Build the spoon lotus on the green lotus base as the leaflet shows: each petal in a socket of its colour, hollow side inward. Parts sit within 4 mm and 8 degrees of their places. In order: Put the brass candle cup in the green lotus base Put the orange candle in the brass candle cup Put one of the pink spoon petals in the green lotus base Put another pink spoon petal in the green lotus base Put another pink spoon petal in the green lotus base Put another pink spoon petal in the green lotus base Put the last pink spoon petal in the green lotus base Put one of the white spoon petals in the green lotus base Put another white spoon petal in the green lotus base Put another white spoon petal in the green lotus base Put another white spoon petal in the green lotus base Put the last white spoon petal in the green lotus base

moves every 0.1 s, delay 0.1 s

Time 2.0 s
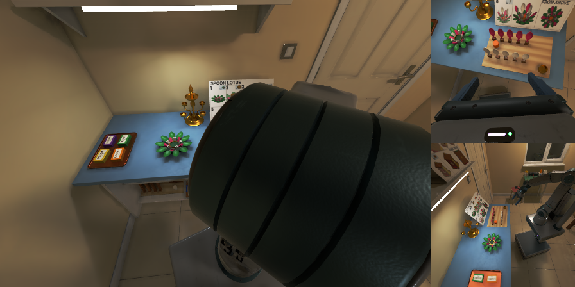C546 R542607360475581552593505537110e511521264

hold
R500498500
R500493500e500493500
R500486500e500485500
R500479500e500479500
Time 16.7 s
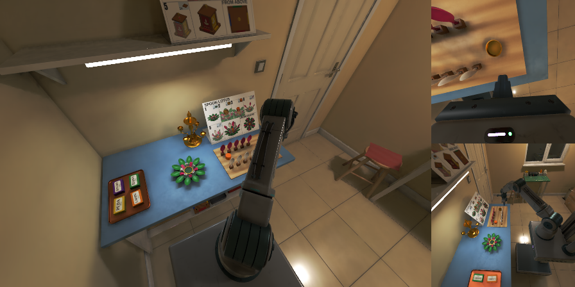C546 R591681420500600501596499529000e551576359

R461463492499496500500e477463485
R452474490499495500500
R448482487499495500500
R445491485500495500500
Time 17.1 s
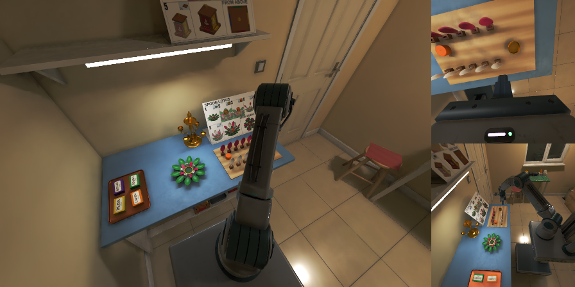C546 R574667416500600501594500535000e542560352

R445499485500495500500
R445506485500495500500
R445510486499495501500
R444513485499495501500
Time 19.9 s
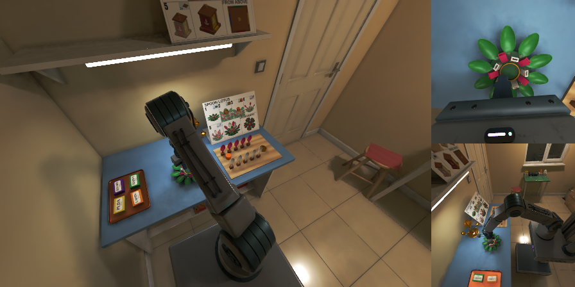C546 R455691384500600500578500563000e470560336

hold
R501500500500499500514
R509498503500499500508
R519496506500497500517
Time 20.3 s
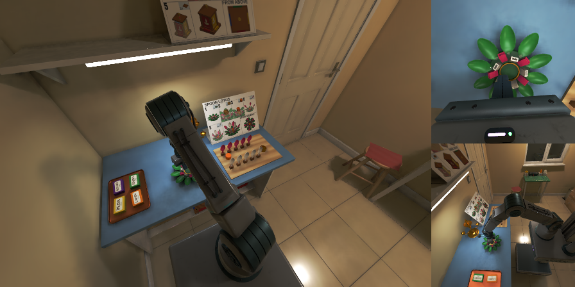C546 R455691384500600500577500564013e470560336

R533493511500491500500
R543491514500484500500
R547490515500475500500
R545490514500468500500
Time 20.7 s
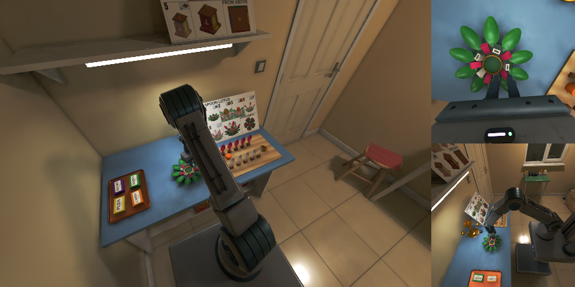C546 R470689389500600500566500575017e478557340

R540491514500465500500
R535492513499464500500
R532494513499464500500
R531495512500464500500
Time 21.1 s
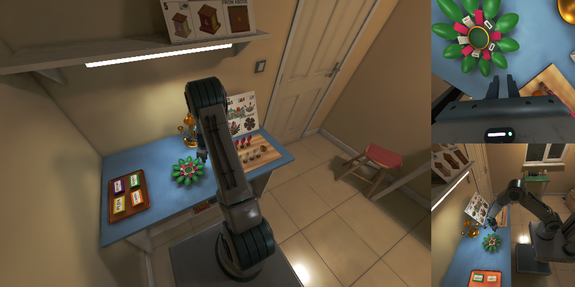C546 R485685394500600500521500598017e493554345

R531496511500464500500
R532495511500464500500
R533495511500464500500e538499506
R534494511500465500500
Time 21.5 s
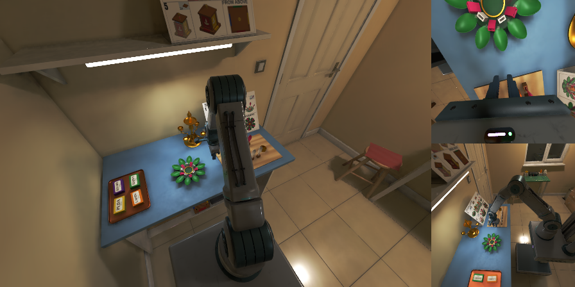C546 R499683399500600500470500595017e507553348

R533494511500465500500
R532494512500464500500
R532493512500464500500
R533493511500464500500
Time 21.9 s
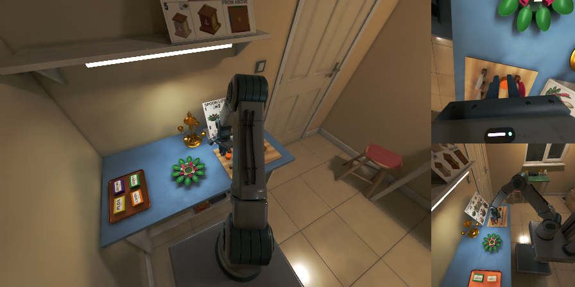C546 R512681404500600500427500568017e522553350

R533494510500464500500
R533495510499464500500
R533495512500464500500
R533494513500464500500
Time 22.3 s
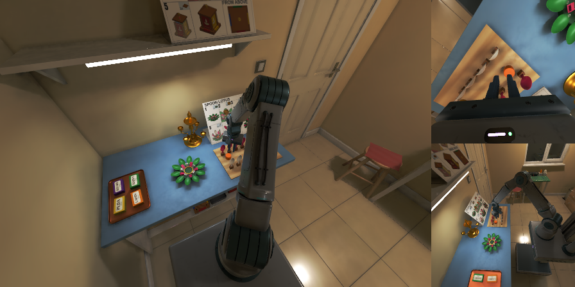C546 R526678408500600500403500523017e536555349

R532494512500464500500e533509497
R532494511500464500500e533510496
R533494511500464500500e531511496
R533494510500464500500e529511495
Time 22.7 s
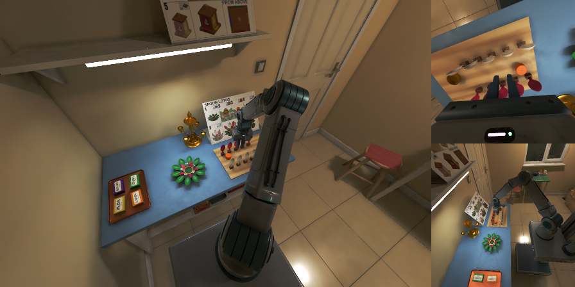C546 R540676413500600500404500472017e549558348

R532494510500464500500e527511495
R532494510500464500500e526512495
R534494510501464500500e526513495
R535495510501464500500e525515495
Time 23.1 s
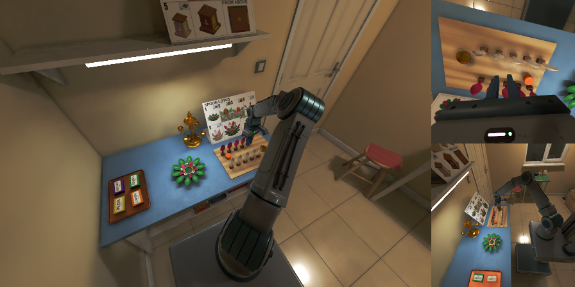C546 R553673418500600500430500428017e561563346

R535495510500464499500e524517496
R534495511500464499500e522518497
R534497512500464500500
R535500512500464500500
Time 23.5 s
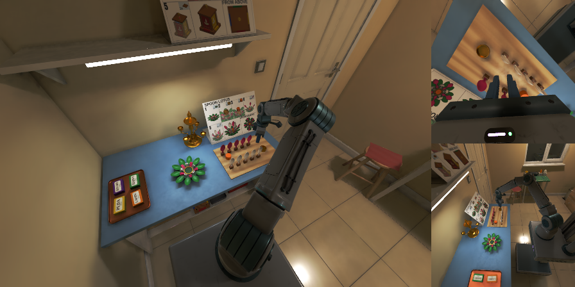C546 R568671422500600500475500403017e571570344

R537503513500464500500
R537506514501465500500
R531517510501471500500
R521529505500477500500
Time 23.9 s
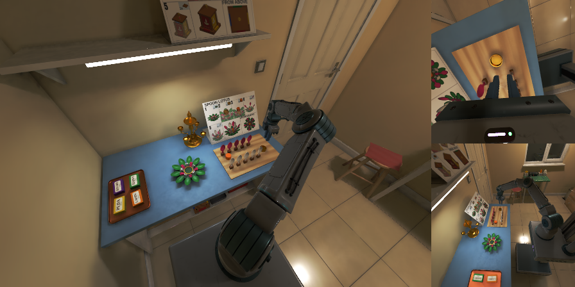C546 R583673428500600500524500403017e578580345

R510539502500485499500
R503542501500491499500
R499534500
R498523501501498500500
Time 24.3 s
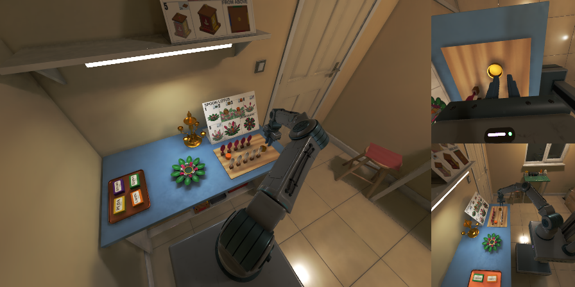C546 R586688428500600500543499410017e580592348

R498512501
R498507500500500500500
R498503501
hold
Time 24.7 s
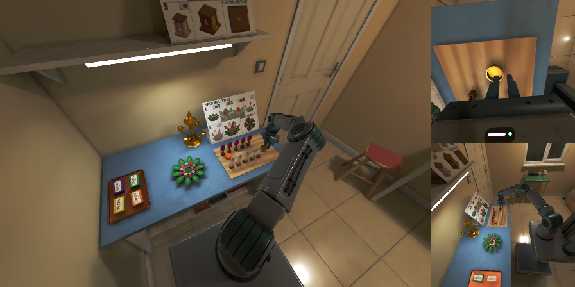C546 R586693429500600500544500410017e580596349

hold
R500500500
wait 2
R500505500
R500511500e502510501
R500516501
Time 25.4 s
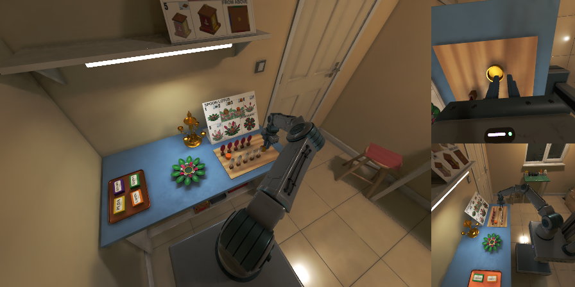C546 R585694429500600500544500410017e579597350

R501517501
R500514501
R499510500
R499505500
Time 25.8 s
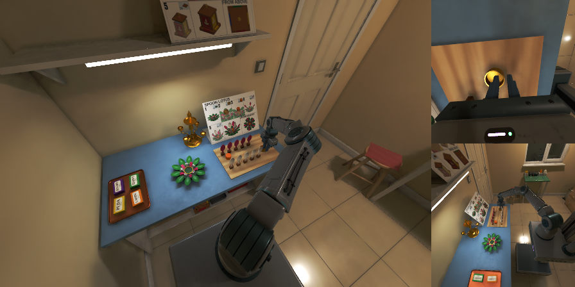C546 R586701429500600500543500410017e580602351

R500503499
hold
hold
R500500500500500500483
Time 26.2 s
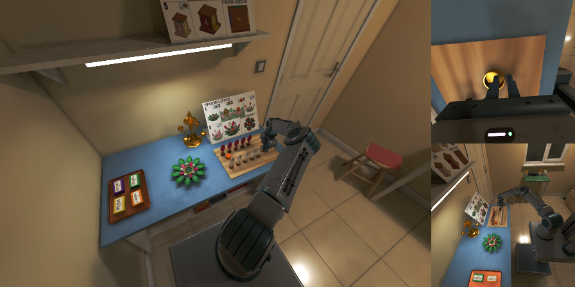C546 R585702429500600500544500410017e580603351

hold
hold
hold
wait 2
R499491500
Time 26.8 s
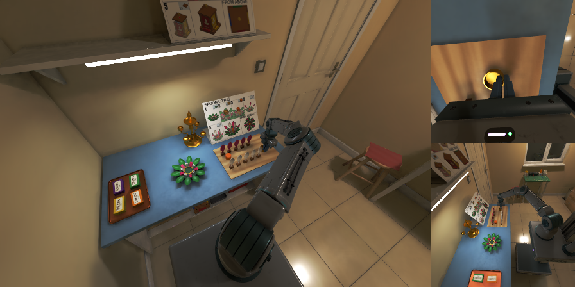C546 R586702429500600500544500410005e580603351

R498481500
R496466499
R492457497
R483451494
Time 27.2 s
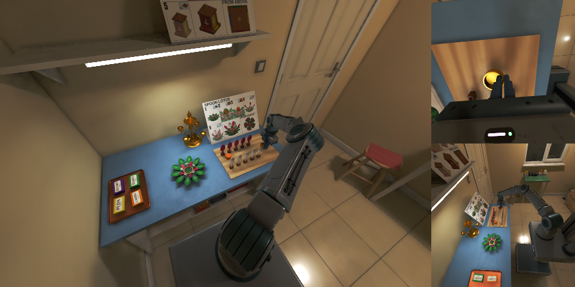C546 R584693429500600500544500410005e579597350

R473453489500501500500e498460487
R462462485
R455472483
R450484482499501501500
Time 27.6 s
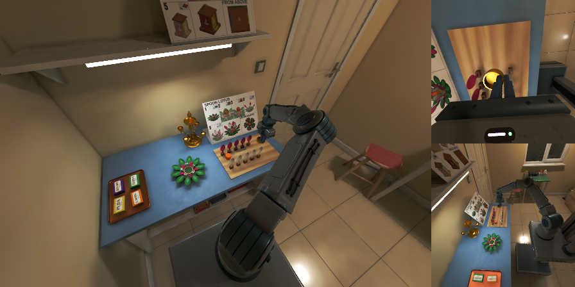C546 R572676424501600501543500410005e578581345

R448493481
R447501480500501500500
R446504480500501500500
R445505480e481487504
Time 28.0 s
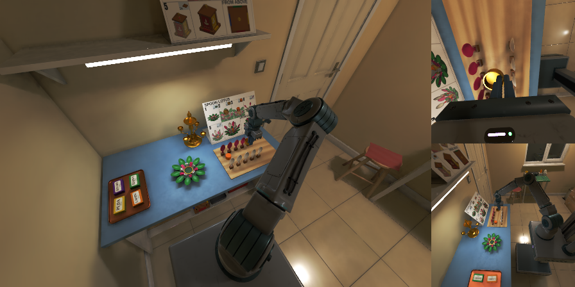C546 R551673416501600500541500409005e571570343

R446505481500501501500e481490506
R448506481e479491507
R450507480500501500500e477491508
R449509480500501500500
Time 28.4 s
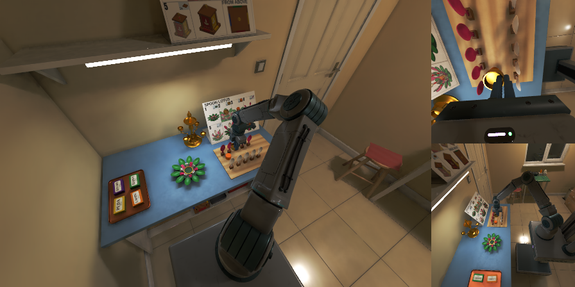C546 R529676408500600501540500408005e563564346

R446509480
R444508480500501500500
R443506480
R446506479499501500500
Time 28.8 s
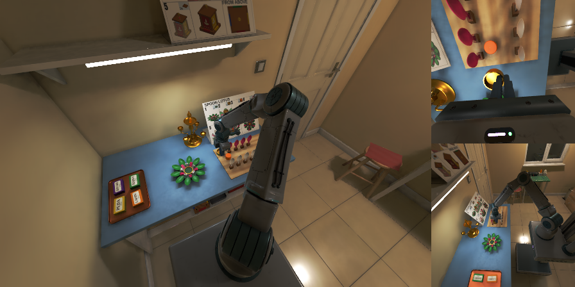C546 R507680400501600501539500408005e551562350

R449507479499501500500e469501509
R449507480500502501500e468502509
R448506480e465502508
R447506479e462502507
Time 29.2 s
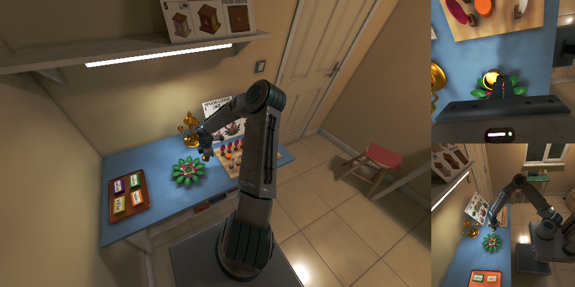C546 R485682392500600500537500407004e536561354

R447507479500500500500e461505507
R453509482
R462512486
R476514491
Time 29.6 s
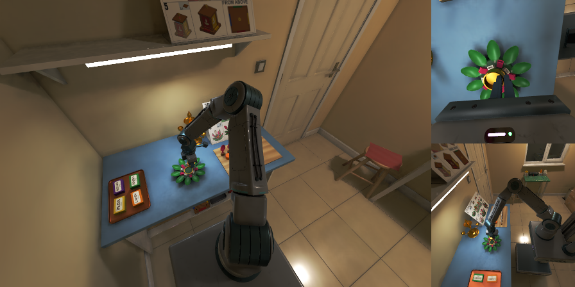C546 R465686384500600500537500407004e521563357

R487513495
R496509498
R500504500
R501502500
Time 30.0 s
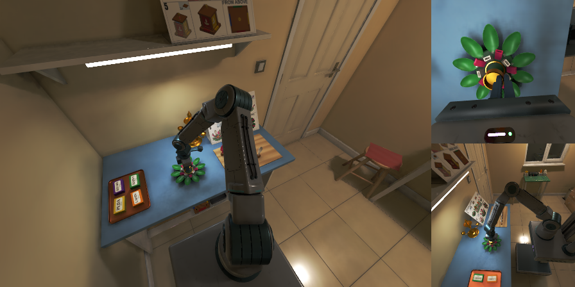C546 R460691382500600500537500407005e514567359

hold
R500501500
hold
hold
hold
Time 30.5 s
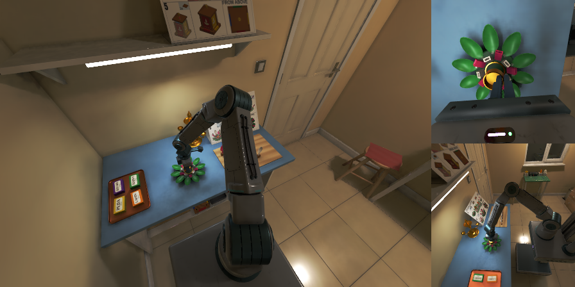C546 R460691382500600500537500407005e514567359

hold
R502500501
R503500502
R503500502
R502501501
R501504500
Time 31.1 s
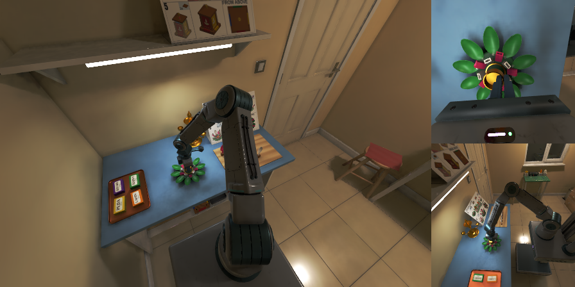C546 R460692382500600500537500407005e514567359

R500505500
R500505500
R500504500
R500504500
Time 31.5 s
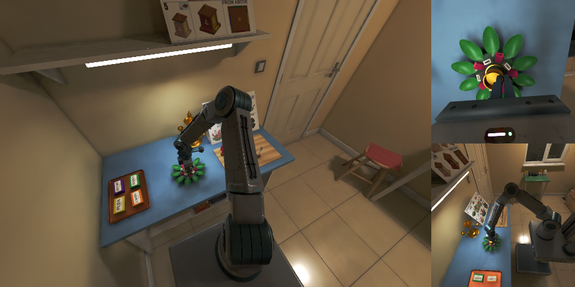C546 R461693382500600500537500407005e514568360

R500504500
R500505500
R500505500
R500506500
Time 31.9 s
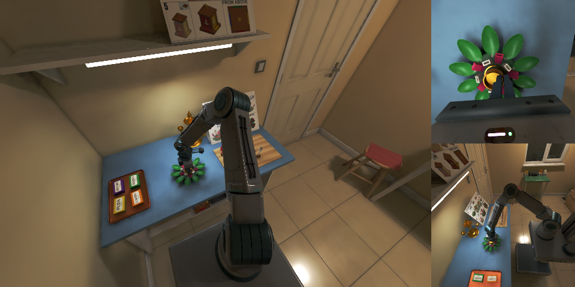C546 R461695382500600500537500407005e513569360

R500506500
R500505500
R500504500
R500505500
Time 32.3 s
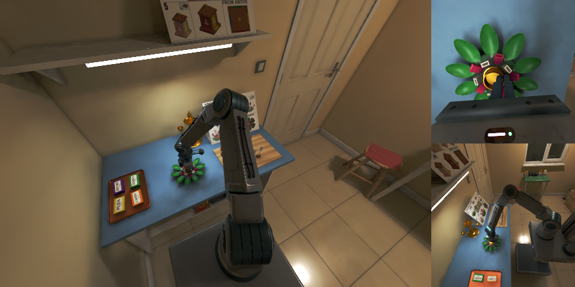C546 R461698382500600500537500407005e512571361

R500504501
R500500500
hold
hold
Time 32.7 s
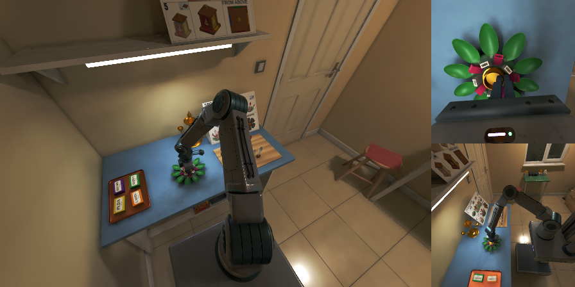C546 R461699382500600500537500407005e512572362

hold
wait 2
R500500500500500500515
R501500500500500500508
hold
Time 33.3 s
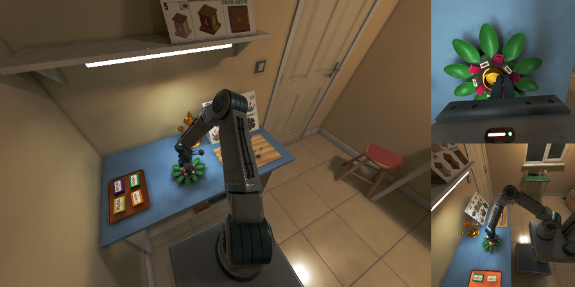C546 R461699382500600500537500407016e512572361

hold
hold
R499494501
R500485501
R506476504500497500500
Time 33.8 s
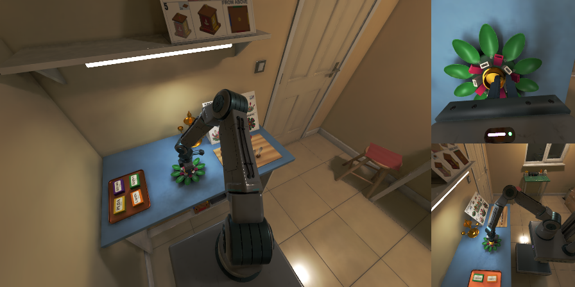C546 R461698382500600500537500407013e512571361

R516471507500493499506
R527474513501484498500
R535482516502474497514
R538490518502468497500
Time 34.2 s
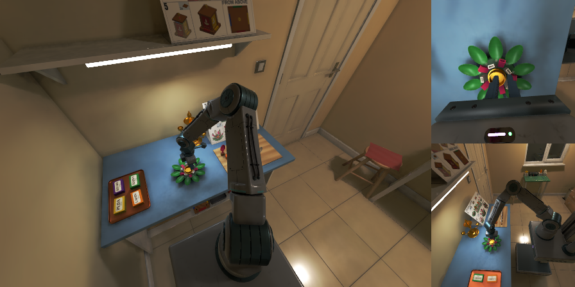C546 R466688386501600501547500412019e519565358

R539494519503466497510
R538496519503465497500e533501497
R538497519504465497510e533502496
R538499519504465498500
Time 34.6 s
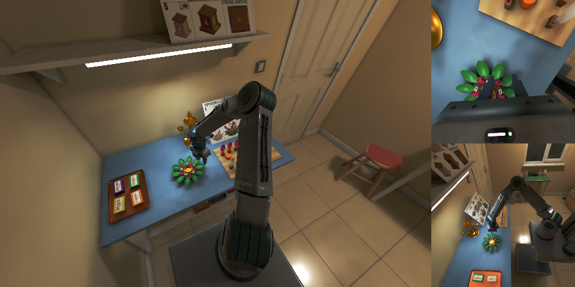C546 R482684393504600506582500443039e533564356

R538500520504465499500
R537500521505465499500
R536500522505465499500
R536501521505465500500
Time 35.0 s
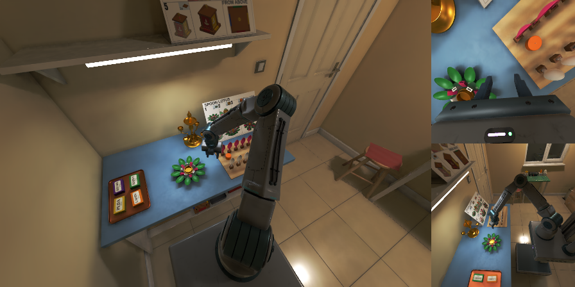C546 R498684401501599514599500490049e547565354

R537503522504466501505e546519490
R538505522503472501500e544523491
R539507521502481501497e536523492
R529510516502490501500e523519496
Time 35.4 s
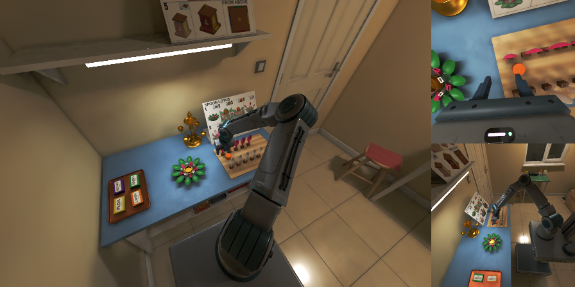C546 R513685410493598518594500535054e564572350

R516514509
R505512503
R500508501
R499503500
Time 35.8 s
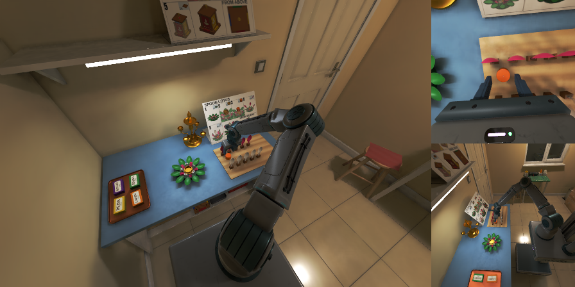C546 R521690415490598519590501544050e570578350

hold
R500501499
hold
hold
R500501500
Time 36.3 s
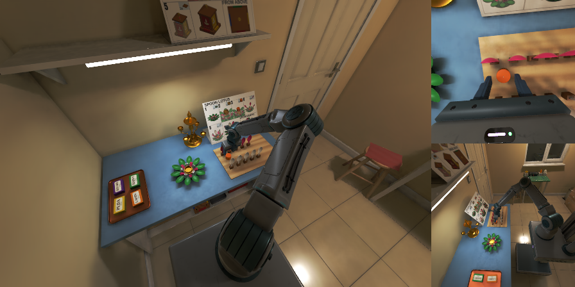C546 R521691415491598519590500543050e570579350

R499505501
R499511501
R499516501
R499517502
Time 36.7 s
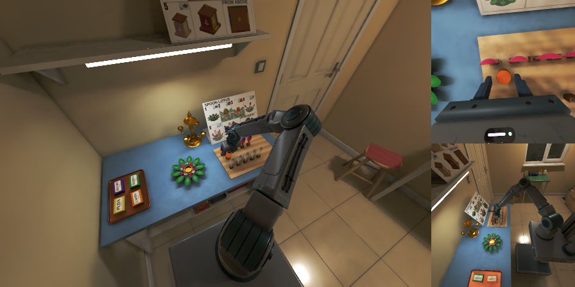C546 R521694415491598519590500543050e569580351

R500513502
R500509501
R500505501
R500503501
